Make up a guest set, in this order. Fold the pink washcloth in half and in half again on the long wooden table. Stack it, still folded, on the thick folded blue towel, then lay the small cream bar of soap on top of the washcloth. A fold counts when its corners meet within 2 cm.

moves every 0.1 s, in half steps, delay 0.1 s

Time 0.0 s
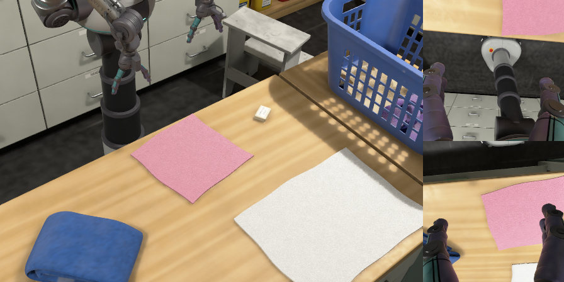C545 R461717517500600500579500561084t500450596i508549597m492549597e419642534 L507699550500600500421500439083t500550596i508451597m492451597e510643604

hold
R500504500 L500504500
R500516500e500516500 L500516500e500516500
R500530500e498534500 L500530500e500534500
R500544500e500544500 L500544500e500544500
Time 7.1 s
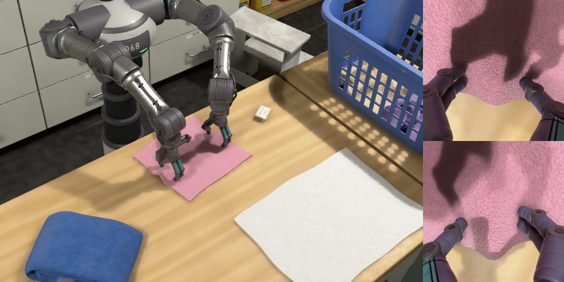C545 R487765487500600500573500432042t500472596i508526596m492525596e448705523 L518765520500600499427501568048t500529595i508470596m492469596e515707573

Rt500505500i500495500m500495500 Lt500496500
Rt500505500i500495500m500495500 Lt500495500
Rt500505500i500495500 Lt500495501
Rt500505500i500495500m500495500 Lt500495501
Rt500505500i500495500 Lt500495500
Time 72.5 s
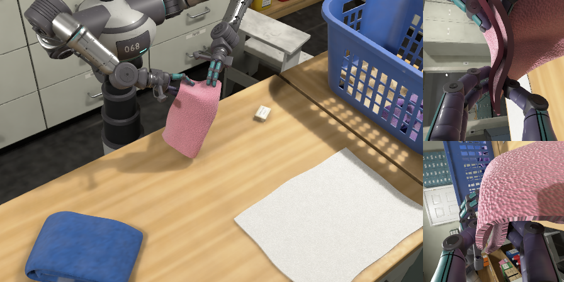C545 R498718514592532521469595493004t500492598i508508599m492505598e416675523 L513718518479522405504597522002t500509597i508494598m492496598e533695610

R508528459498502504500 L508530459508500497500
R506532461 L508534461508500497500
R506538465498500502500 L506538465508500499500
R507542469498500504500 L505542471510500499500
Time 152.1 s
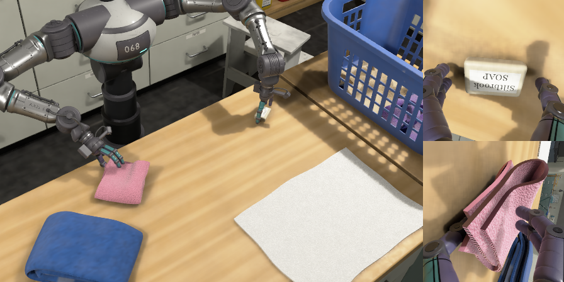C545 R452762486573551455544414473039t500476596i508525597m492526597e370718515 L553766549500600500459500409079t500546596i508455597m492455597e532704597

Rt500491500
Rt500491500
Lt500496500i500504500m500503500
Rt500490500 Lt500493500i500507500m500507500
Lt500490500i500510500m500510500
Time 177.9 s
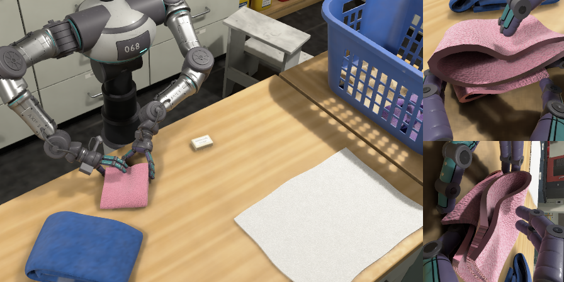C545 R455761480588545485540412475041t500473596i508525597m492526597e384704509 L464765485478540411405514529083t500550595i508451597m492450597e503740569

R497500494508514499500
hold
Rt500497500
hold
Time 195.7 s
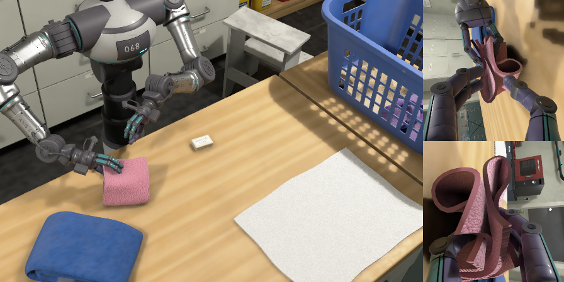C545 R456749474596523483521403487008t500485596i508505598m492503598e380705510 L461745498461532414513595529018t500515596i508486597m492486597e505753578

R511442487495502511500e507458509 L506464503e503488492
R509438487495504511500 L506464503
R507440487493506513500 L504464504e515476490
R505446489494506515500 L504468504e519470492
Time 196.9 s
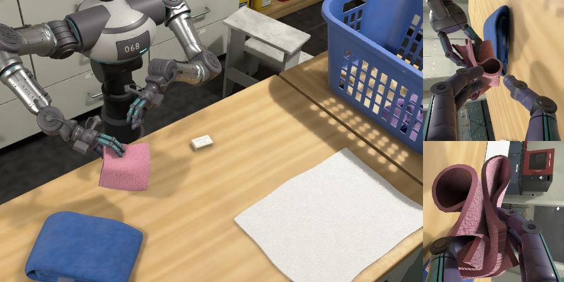C545 R458731469591534477533406492008t500485596i508505597m492503597e384690515 L463734499461532414513595529018t500515596i508486597m492486597e508747576

hold
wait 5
R517516508 L505512508498502502500t500502500i500499500m500498500
R534536514498498498500 L509524513496504502500t500504500i500496500m500496500
R536546516498498496500 L512530515496504502500
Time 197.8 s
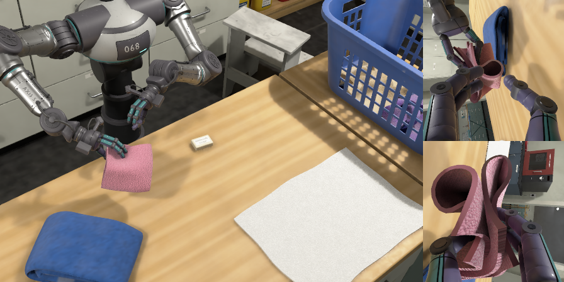C545 R461735471591533477532406492008t500485596i508505597m492503597e385694513 L464736500460530414513595528021t500517596i508485597m492485597e509749578

R528548515500498496500 L509530511494504503500
R515550510502498496500 L505530510494506503500
R505552506502498496500 L503530506494506503500
R498550504501498494500 L500530502494504503500
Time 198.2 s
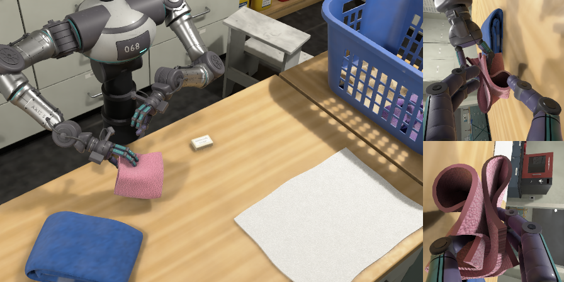C545 R465745473593531479530405492008t500485596i508505597m492503597e385704509 L465743502456526414512596523025t500519596i508482597m492482597e511753583

R497544506503498494500e497540492 L498530498492504503500
R491538507503496494500e494532497 L493528495492504503500
R483532508503496492500 L491524493494504503500
R475524507505498489500 L487522491496502502500
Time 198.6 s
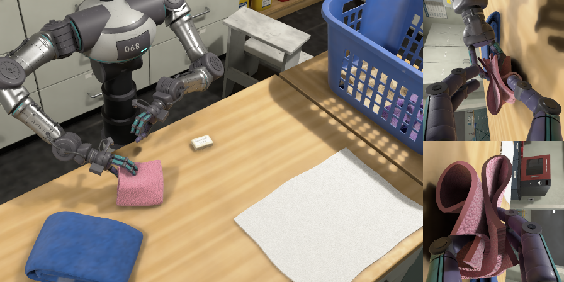C545 R463754474595526481525404491008t500485596i508505598m492503597e384711508 L464749501453521414510598518026t500519596i508482597m492482597e510756585

R470518505503498492500 L485520490494502503500
R469514507503498494500 L485518488494502503500
R471512507503500494500 L485516488496502502500
R473508507501500494500 L485514488496502502500
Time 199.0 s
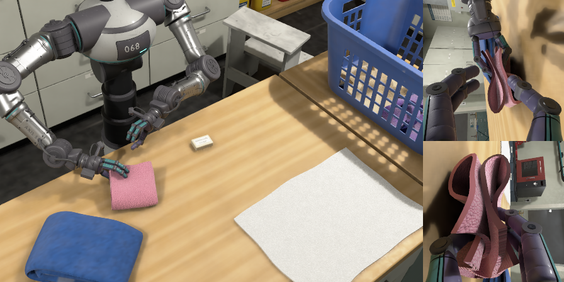C545 R457757476596521483519403488008t500485596i508505598m492503598e380714509 L461753498452517414509598515026t500519596i508482597m492482597e507757583

R474508505 L485512490496502502500
R484504504500500498500 L489508493498502502500
hold
hold
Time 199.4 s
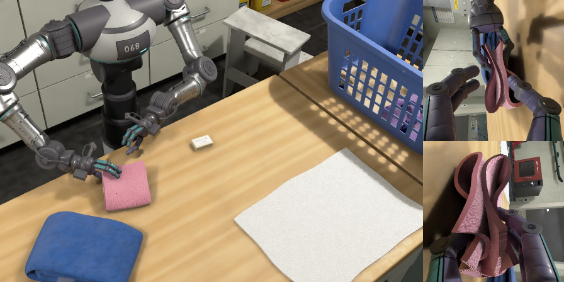C545 R453758476597519483517402488008t500485596i508505598m492503598e378715510 L459754497450515415508599513026t500519596i508482597m492482597e505757582

hold
Rt500516493i500486493m500487493
Rt500513495i500488494m500489494
Rt500511496i500490495m500491495
Rt500509497i500491496m500492496
Rt500508498i500492497m500492497
Rt500508498i500493497m500493497
R500498500t500507498i500493497 L500500500500498502500t500498500i500502500m500503500
R500496500i500494497m500494497 L493504491505490510500t500495500i500505500m500506500
R498496500t500506498 L484508484508482521500t500495500
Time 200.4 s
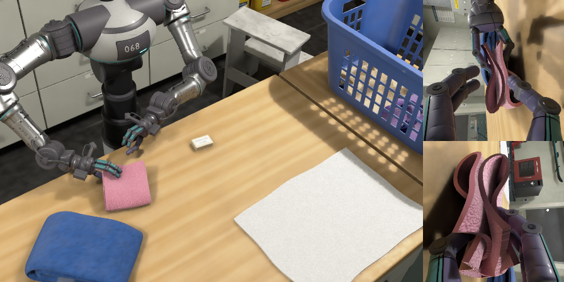C545 R454758476597519483517402488011t500483596i508506598m492505598e378714510 L458755496452515413504599515022t500517596i508483597m492484597e503759582

R498496500 L482512480509478527500t500495500i500505500m500506500
R500494500t500506499 L482512478509476527500t500495500i500505500m500506500
R500492500i500494498 L484512480507478527500t500495500i500505500m500506500
R500494500m500494498 L484510482505480526500t500495500i500505500m500506500
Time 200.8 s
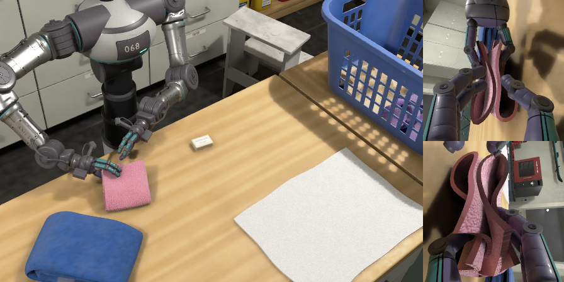C545 R453757476597519483517402488011t500483596i508506598m492505598e378714510 L455757491464512407482596520009t500511596i508489597m492491597e488765582

R500496500 L489506489504488516500t500495500i500505500m500506500
L496502496t500495500i500505500m500506500
Lt500495500i500505500
Lt500496500i500505500
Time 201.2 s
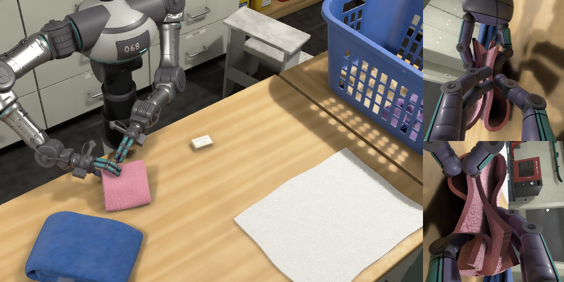C545 R453756476597519483517402488012t500483597i508506598m492505598e377714510 L454758490468511406474594520000t500505596i508495597m492498598e482765582

Lt500494497i500505498m500505497
L502496498t500488493i500509495m500510494
L502494496t500488493i500509495
L501492494t500497499i500502499m500503499
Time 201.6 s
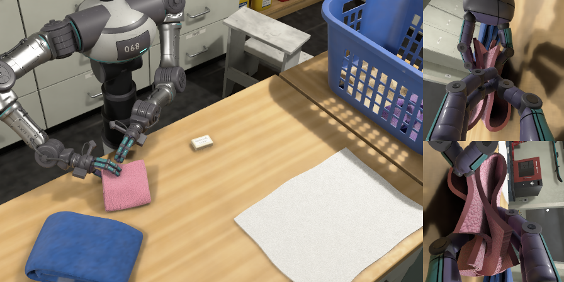C545 R453756476597519483517402488012t500483597i508506598m492505598e377714510 L454758489468511406474594520000t500500594i508499595m492500596e482765582

L501494492i500501500
L501496492
L501498494
L501498494m500505498
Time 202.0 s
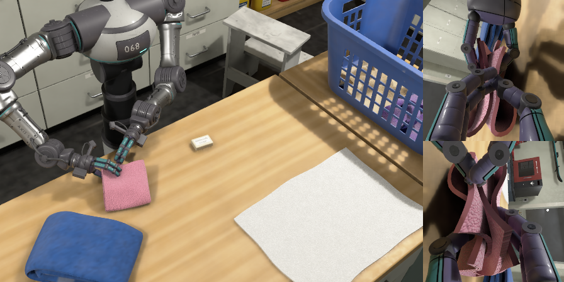C545 R453756476597519483517402488012t500483597i508506598m492505598e377714510 L454757488468511406474594520000t500502595i508498596m492499597e483764580

L501500494t500491495i500507497m500510496
L502500496t500485490i500512493m500514492
L500500496t500484489i500513493m500515491
L500500496
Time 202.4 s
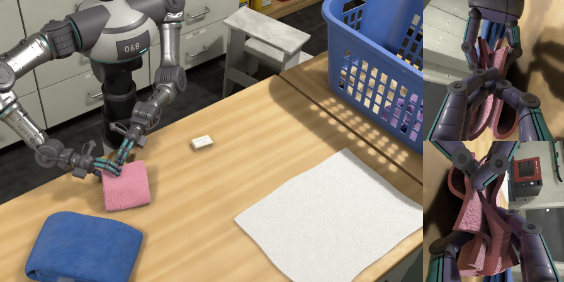C545 R453756476597519483517402488012t500483597i508505598m492505598e377714510 L454757486468511406474594520000t500495592i508503594m492507593e483763579

L502500496t500489492i500509495m500509494
L502498496t500492494m500507496
L502500496t500492494i500507496m500507496
L500500498t500491495i500508496m500508496
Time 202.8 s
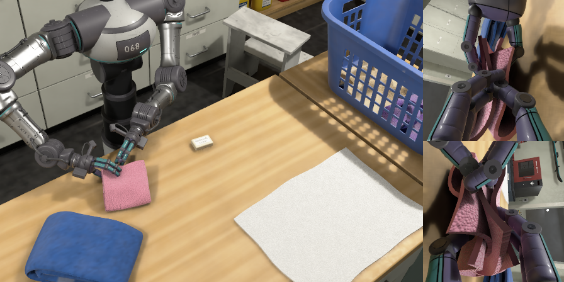C545 R453756476597519483517402488012t500483597i508505598m492505598e377714510 L455757485468511406474594520000t500493591i508505593m492508593e483762579

Li500508496
Lt500491495i500508496
Lt500490494i500508495m500508495
Li500508495
Lt500491493i500508495
hold
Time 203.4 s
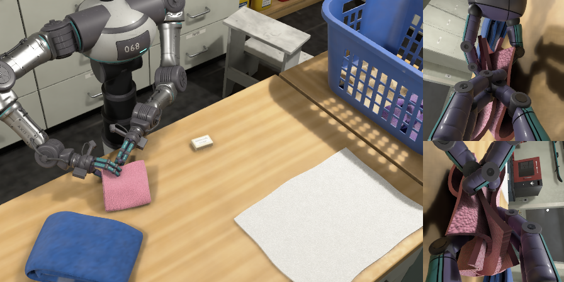C545 R453756476597519483517402488012t500483597i508505598m492505598e377714510 L454757485468511406474594520000t500491591i508507593m492509593e483762579

Lt500492494
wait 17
L499500508502500498500
L498502518502502496500
L498502520501504494500
L498502518503504494500
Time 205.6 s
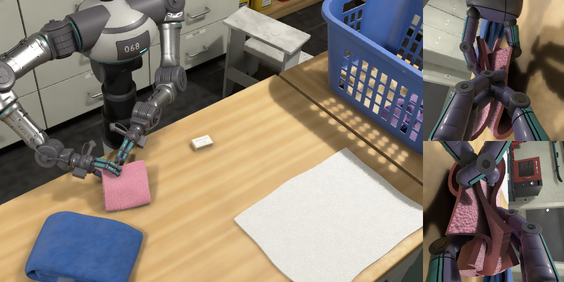C545 R453756476597519483517402488012t500483597i508505598m492505598e377714510 L454757488468513406476595521000t500491592i508507593m492509593e484764580

hold
L498500504
hold
Lt500510505i500492504m500492504
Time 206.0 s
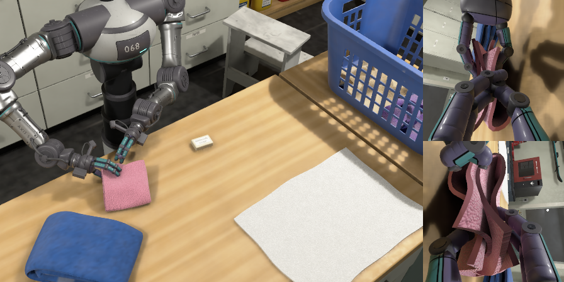C545 R453756476597519483517402488012t500483597i508505598m492505598e377714510 L454758490467515407479595523000t500491591i508507593m492509593e484764581

Lt500511505m500489504
Li500492503m500490503
Lt500512503i500490502m500488502
Lt500517503i500485502m500483502
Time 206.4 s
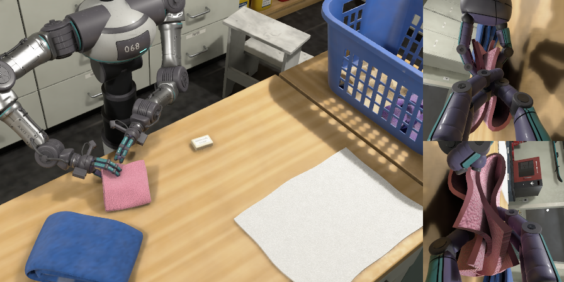C545 R453756476597519483517402488012t500483597i508505598m492505598e377714510 L454758490467515407478595523000t500495592i508503594m492504594e484764581

Lt500519504i500484503m500482503
Li500485503
hold
Lt500503499
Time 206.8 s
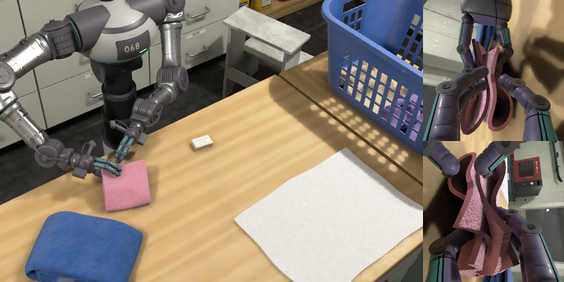C545 R453756476597519483517402488012t500483597i508505598m492505598e377714510 L454758490467515407478595523014t500513597i508488597m492488597e484764581

Lt500502499
hold
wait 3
L501496492500500502500
L500492484500500504500
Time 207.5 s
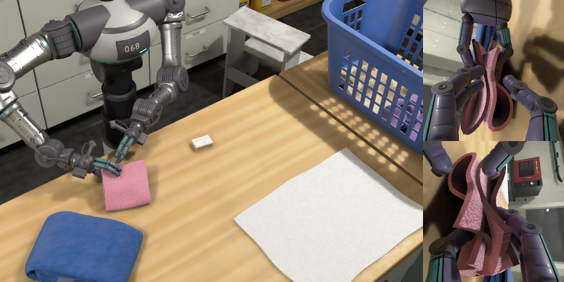C545 R453756476597519483517402488012t500483597i508505598m492505598e377714510 L454758489467515407478595523017t500515596i508486597m492486597e484764581

L500494482
L500498484500500500500
L500500486500500498500
L497500488500500496500
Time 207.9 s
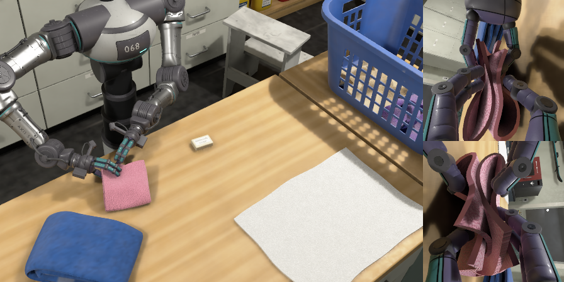C545 R453756476597519483517402488012t500483597i508505598m492505598e377714510 L454757485467515407477595523017t500515596i508486597m492486597e484761578

L493502491499500494500
L491502493499500490500
L489502495499500488500
L490502497499502488500
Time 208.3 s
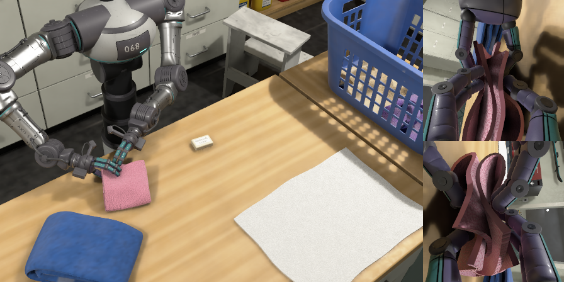C545 R453756476597519483517402488012t500483597i508505598m492505598e377714510 L452757484468516407484596522017t500515596i508486597m492486597e483759576

L488502499499502488500
L490500499501500490500
L494500501501500494500
hold
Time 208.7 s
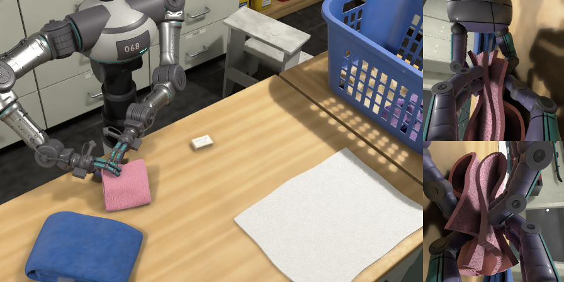C545 R453756476597519483517402488012t500482597i508505598m492505598e377714510 L450758483468518407490597522017t500515596i508486597m492486597e482759575

hold
Li500501499
hold
Lt500497500i500504500m500504500
Lt500496500i500505500m500505500
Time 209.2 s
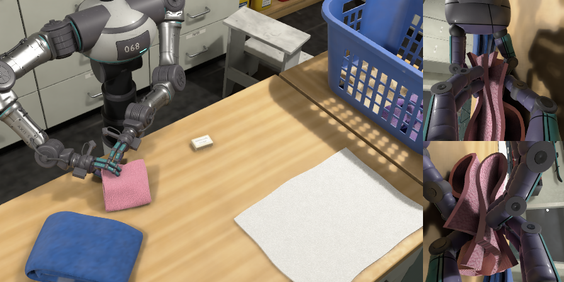C545 R453756476597519483517402488012t500482597i508505598m492505598e377714510 L450758483468519407491597523017t500515596i508486597m492486597e482759575

Lt500496500m500506500
Lt500496501i500505500m500506500
Lt500496500i500505500m500507499
R500498502 Lt500495500i500506500m500507499
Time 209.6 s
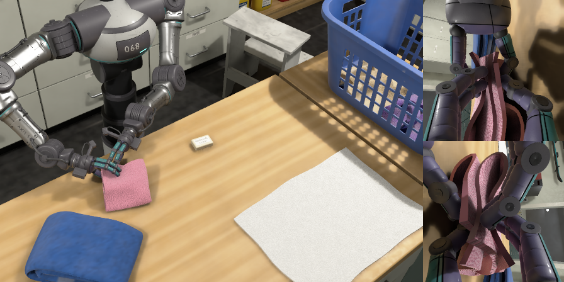C545 R453757476597519483517402488012t500482597i508504598m492505598e377714510 L450758483468518407491597522008t500510596i508491597m492491598e482759575

Ri500496498 Lt500494500i500507500m500508499
Li500507499m500508499
Lt500494499i500509498m500504498
Lt500498499i500510498
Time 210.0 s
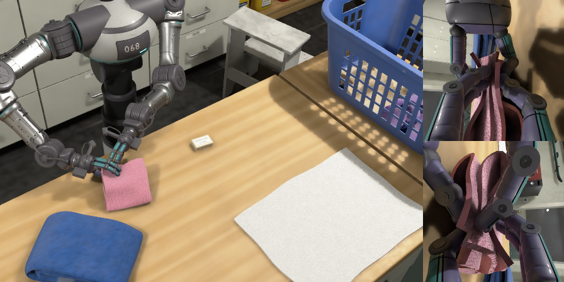C545 R453756476597519483517402488012t500482597i508504598m492505598e377714511 L450758483468518407491597522005t500508598i508493599m492491599e482759575

Lt500493497i500507497m500509497
Lt500487494i500511494m500514495
Lt500482491i500514492m500517493
Lt500482490i500515492m500517492
hold
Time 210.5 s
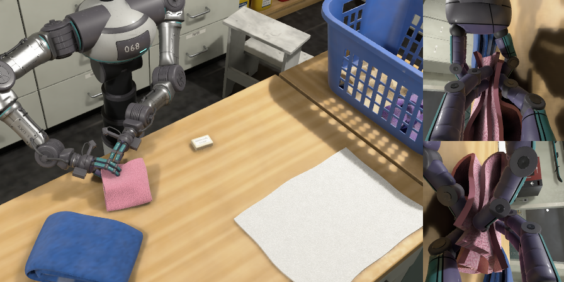C545 R453756476597519483517402488012t500481597i508504598m492505598e377714511 L450758483468518407491597522003t500507597i508494598m492492599e482759575

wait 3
Rt500507498m500495498
hold
R502498504502498500500
R502498504502496500500m500496498
R500500504500496500500i500497499
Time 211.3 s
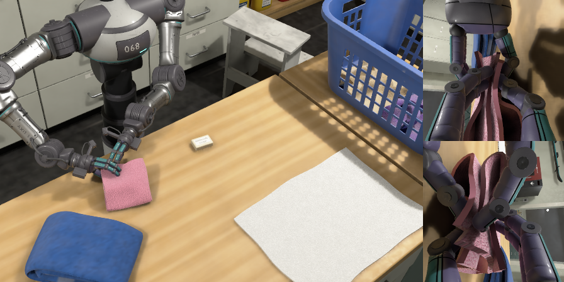C545 R453756477597519484517402488013t500480597i508504597m492504598e378714510 L450758483468518407491597522002t500507597i508494598m492492598e482759575

R500500504498496500500
R503498506500496500500
Rt500507498
R502498504500496500500
